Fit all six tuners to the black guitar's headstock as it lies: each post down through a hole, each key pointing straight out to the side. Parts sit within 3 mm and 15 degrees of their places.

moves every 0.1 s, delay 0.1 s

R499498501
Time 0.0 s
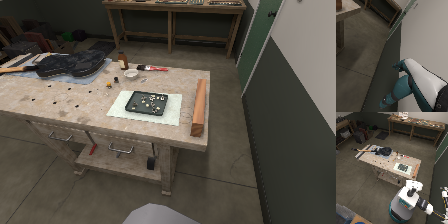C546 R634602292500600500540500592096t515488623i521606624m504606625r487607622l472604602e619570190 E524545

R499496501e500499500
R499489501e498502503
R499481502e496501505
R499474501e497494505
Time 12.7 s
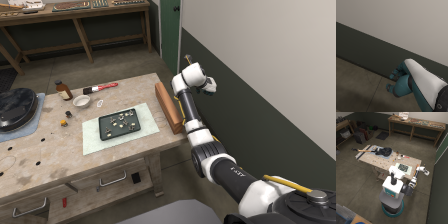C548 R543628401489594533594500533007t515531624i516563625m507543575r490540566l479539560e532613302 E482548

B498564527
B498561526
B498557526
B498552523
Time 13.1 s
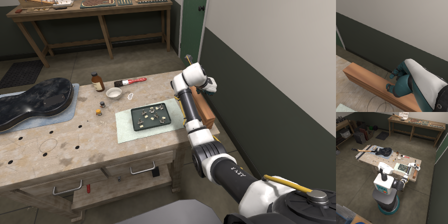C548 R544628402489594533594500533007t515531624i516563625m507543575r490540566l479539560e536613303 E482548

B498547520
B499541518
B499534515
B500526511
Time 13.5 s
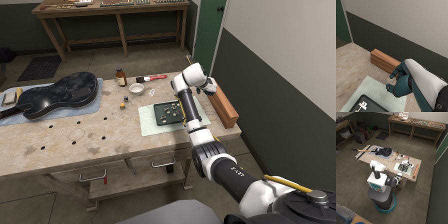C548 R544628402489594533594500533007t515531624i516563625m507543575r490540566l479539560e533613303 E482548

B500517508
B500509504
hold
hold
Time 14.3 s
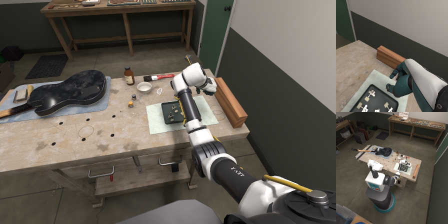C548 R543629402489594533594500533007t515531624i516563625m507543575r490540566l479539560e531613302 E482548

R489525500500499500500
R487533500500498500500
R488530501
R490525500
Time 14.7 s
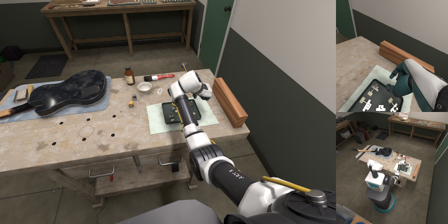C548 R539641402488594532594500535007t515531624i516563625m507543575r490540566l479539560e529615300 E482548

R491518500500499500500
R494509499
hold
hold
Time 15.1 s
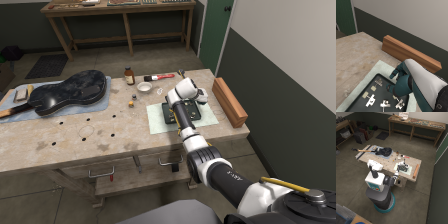C548 R537646403488594532594500535007t515531624i516563625m507543575r490540566l479539560e528615299 E482548

hold
R500499499
R499499500
R497502506
R495506513
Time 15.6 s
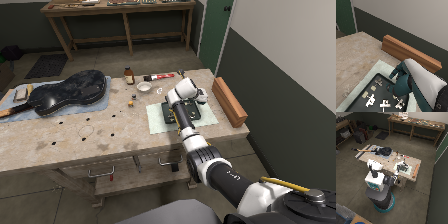C548 R537646403488594532594500535007t515531624i516563625m507543575r490540566l479539560e528615299 E482548

R494511514
R495512511501501500500
R496511507
R498509504t500501500
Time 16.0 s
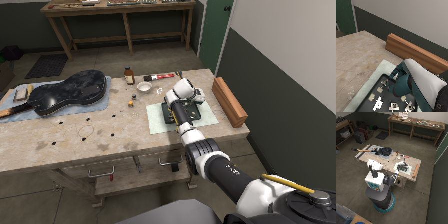C548 R535652408488594532594500535007t515531624i516563625m507543575r490540566l479539560e526611303 E482548

R498506502t500505499i500496499m500500499r500500499l500500499
Rt500502500i500498500l501500500
R499499499t500503499i500497499l500500499
Rt500498501i500502501l500500501
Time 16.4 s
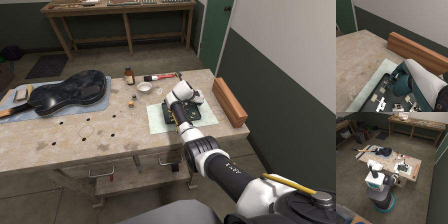C548 R534654410488594533594500535002t515534624i516560625m507543574r490540566l479539559e526609305 E482548

Rt500503499i500498499l500500499
Rt500502501i500498501m499500501l500500501
Rt500504500
Rt500503501i500498501
Rt500505500i501495500
Rt500501499i500497499
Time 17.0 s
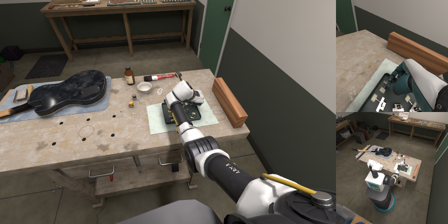C548 R534654410488594533594500535000t515537625i516559626m506543575r490540566l479539560e526609305 E482548

Rt500505498i501493498m500500498r500500499l500500498
Rt501507497i501492497m501500497r500500497l501500497
Rt501509498
Rm500500497r500500497l501501497
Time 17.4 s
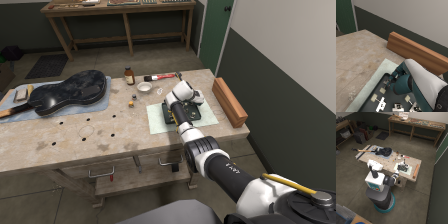C548 R534654410488594533594500535000t515537624i516557626m506543573r491540564l479539558e526609305 E482548

Rm500500497r500500497
Rt501507498m500500497l500500498
Rm500500497r499500497l500500498
R500496499
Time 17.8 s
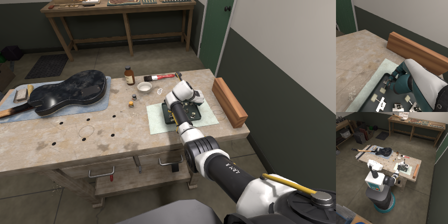C548 R534654410488594533594500535000t515538625i516557626m507543569r491540561l479540555e526609305 E482548

R500487498m500500497r500501498l500501498
R501476497500499500500
R505466493500497500500
R509461489500494500500m500501498r499501499l500501499
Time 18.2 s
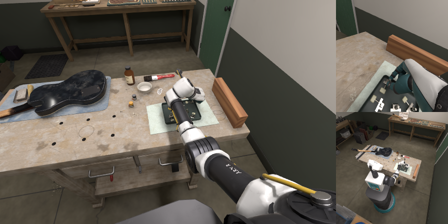C548 R535647409487594532593500536000t515538625i516557626m507544566r490541558l479541553e527610304 E482548

R513464488500488500500
R516472488499481500500
R519477485499475500500
R522478481500471500500
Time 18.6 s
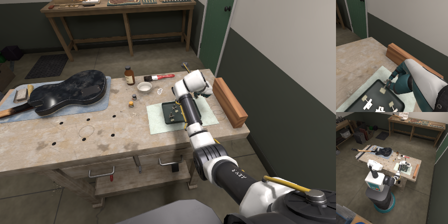C548 R542635404480594528582500557000t515538625i516557626m507545564r490542557l478541552e537616299 E482548

R525481477501469500500
R526484476500469500500
R526488476500469500500
R526490477500469500500
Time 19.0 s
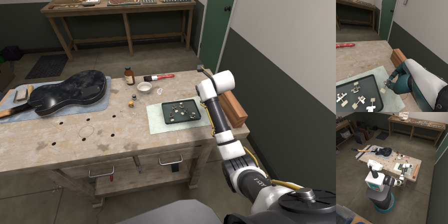C548 R552629394471594517549499587000t515538625i516557626m507545564r490542557l478541552e563618291 E482548

R526493477500469500500
R526494477500469500500
R525497478499469501500
R523498480499469501500
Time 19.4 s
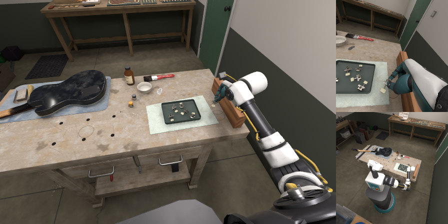C548 R561628385467594503507500600000t515538625i516557625m507545564r490542557l478541552e594604283 E482548

R521499484500470501500
R518499487500471501500
R514500491500473501500
R509499494500475501500
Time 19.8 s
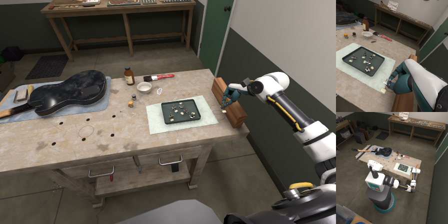C548 R568628379468594490470500595000t515538625i516557625m507545564r490542557l478541552e605591281 E482548

R504499497500479500500
R501499498500483500500
R500499499500490500500
hold
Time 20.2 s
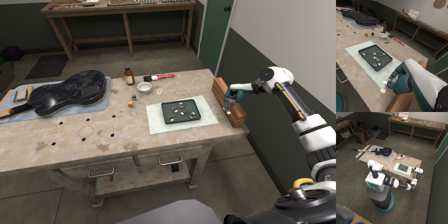C548 R570628377471594482445500583000t515538625i516557625m507545564r490542557l478541552e602591286 E482548

Rt501508497r500501500
hold
hold
B500501501
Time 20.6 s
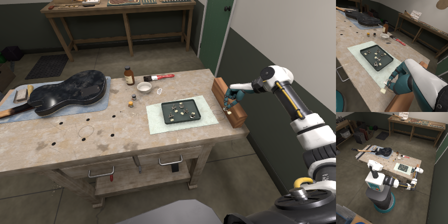C548 R570628377472594481444500583000t515538624i516557625m507545564r490542557l478541552e601591288 E482548

B502505502
B504510504
B505515506
B507520508
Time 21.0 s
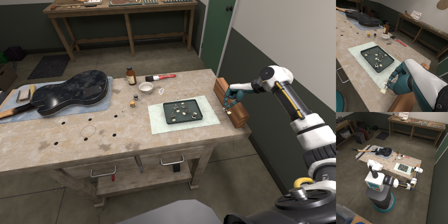C548 R570628377471594481444500583000t515538624i516557625m507545564r490542557l478541552e600591287 E482548

B509526510
B511530511
B513535513
B514540515
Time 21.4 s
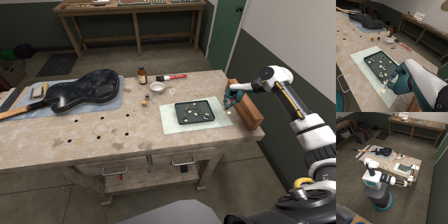C548 R570628377472594481444500583000t515538624i516557625m507545564r490542557l478541552e600591288 E482548

B515544517
B516547519
B518552521
B518555521
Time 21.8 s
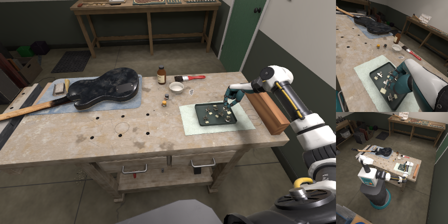C548 R570628377472594481444500583000t515538624i516557625m507545564r490542557l478541552e604591286 E482548

B519558522
B521560524
B521562524
B522565525
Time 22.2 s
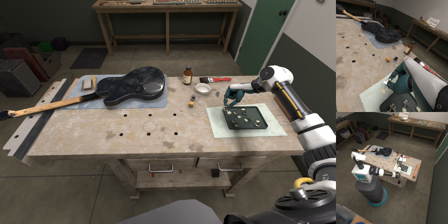C548 R570628377472594481444500583000t515538624i516557625m507545564r490542557l478541552e601591287 E482548

B522567526
B523568527
B523569527
B523569527
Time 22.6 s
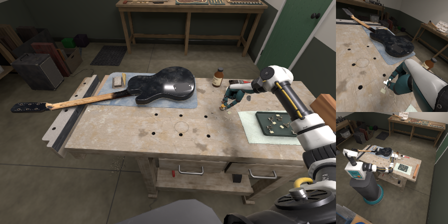C548 R570628377472594481444500583000t515538624i516557625m507545564r490542557l478541552e605591286 E482548

B523570527
B524570527
B523567526
B522566525
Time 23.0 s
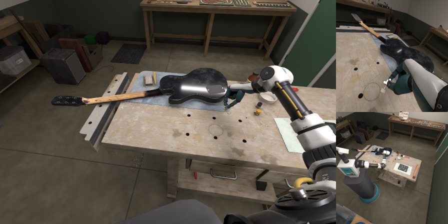C548 R570628377472594481444500583000t515538624i516557625m507545564r490542557l478541552e606591286 E482548

B522565525
B521563525
B520560524
B519557522
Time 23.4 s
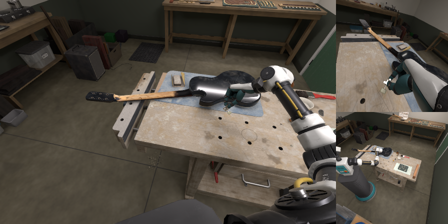C548 R571628377472594481444500583000t515538624i516557625m507545564r490542557l478541552e605591286 E482548

B519555521
B517551520
B516548519
B515544517
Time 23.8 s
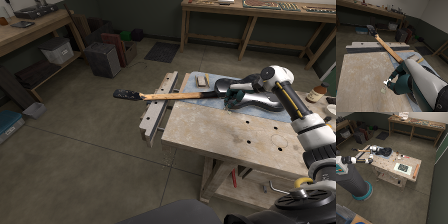C548 R571628377472594481444500583000t515538624i516557625m507545564r490542557l478541552e605591286 E482548

B514539515
B512535513
B510529511
B509525510
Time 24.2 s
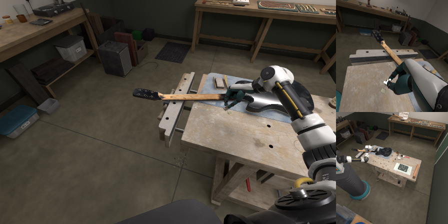C548 R571628377472594481444500583000t515538624i516557625m507545564r490542557l478541552e602591287 E482548

B507520508
B505515506
B504510504
B502505502
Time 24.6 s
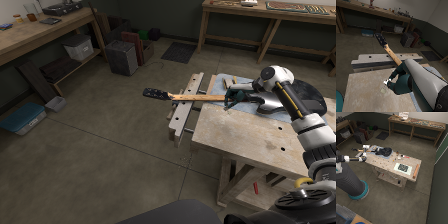C548 R571628377472594481444500583000t515538624i516557625m507545564r490542557l478541552e602591288 E482548

hold
hold
hold
Rt502507498i501494498
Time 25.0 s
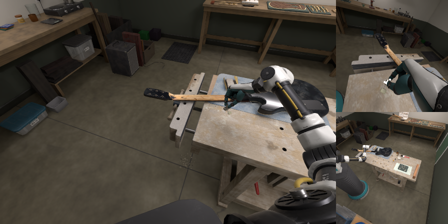C548 R571628377472594481444500583000t515538624i516557625m507545564r490542557l478541552e601591288 E482548

hold
hold
hold
hold
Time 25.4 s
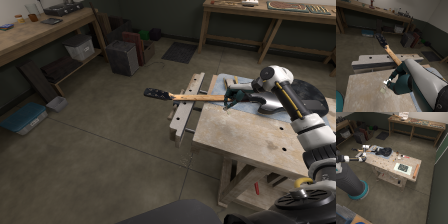C548 R570628377472594481444500583000t516538624i516557625m507545564r490542557l478541552e601591288 E482548

R501517499
R502535500
R503545500
R503541501
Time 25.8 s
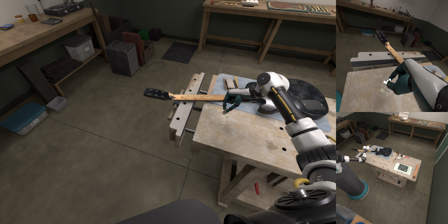C548 R572640378471594481444500583000t516538624i516557625m507545564r490542557l478541552e597596288 E482548

R501534500
R500527500
R499518499
R500513499
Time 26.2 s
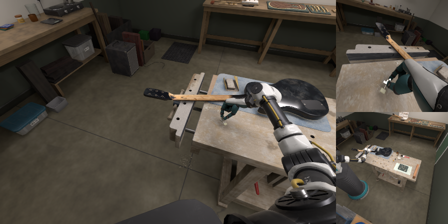C548 R572652378471594481444500583000t516538624i516557625m507545564r490542557l478541552e592601289 E482548

R499509499
R499507499t501506498i501495498
R499503498500501500500t500502500i500498500
Rt500499500i500501500
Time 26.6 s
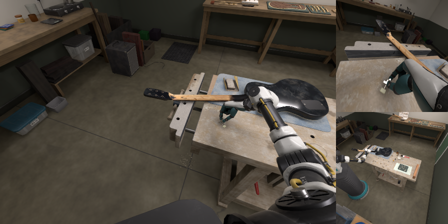C548 R572656378472594481444500583000t516538624i516557625m507545564r490542557l478541552e590603289 E482548

Rt500497500i499503500
Rt500495500i499505500
Rt500493500i499507500m500501503r500498503l500499502
Ri500504500m500501504r500498504l501497503
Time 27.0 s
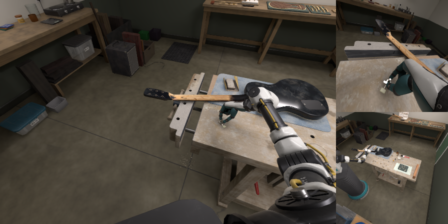C548 R572656378471594481445500583006t515533624i515562626m507545565r490542558l478541553e590603289 E482548

Rm500499506r500499503l501498504
Rt500495500i500504500m500499504r500500502l501498503
R499495500t500493500i500506500r500500502l500500502
R499491500500501500500m500500502r500500502l500500502
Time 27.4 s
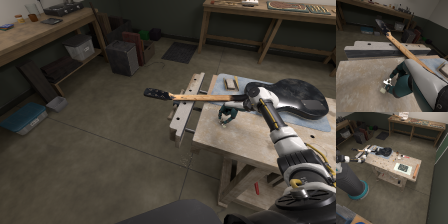C548 R572656378471594481445500583014t515526624i515567626m507544571r490541562l479538557e590603289 E482548

R500487499500508499500m500500502r500500502
R501486497500516499500t500499500r500500502l500500502
R501488495500523500500m500500502r500500502
R500492495500528500500r500500502
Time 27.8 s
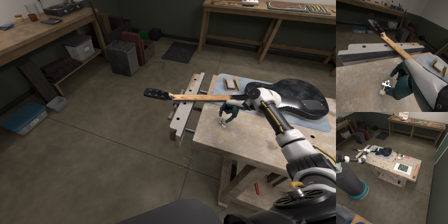C548 R573652378470594485458500591019t515523624i516570626m507544573r490541564l479539559e595602285 E482548

R500494494500530500500
R500495494501531501500
R500495494501531501500
R499496494500531501500
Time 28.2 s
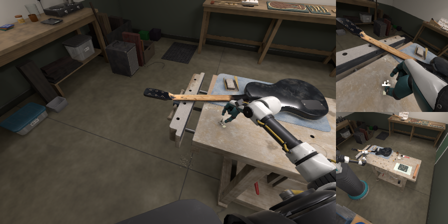C548 R573650376466594502504500600019t515523624i516570626m507544574r490541566l478539559e603601271 E482548

R499496494500532500500
R500496493500532500500
R500497493500532500500
R501498492500532500500
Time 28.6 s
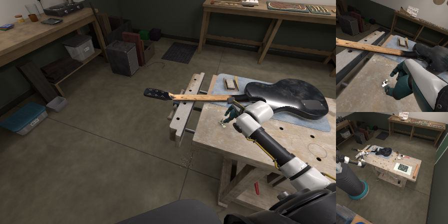C548 R574649374470594516547500588019t515523624i516570626m507544574r490541566l478539559e598608266 E482548

R500498492500532500500
R500497492500531500500t500505500i500495500
R500498492499529500500t500504499i500495499
R500498493499526500500t500504500i500495500
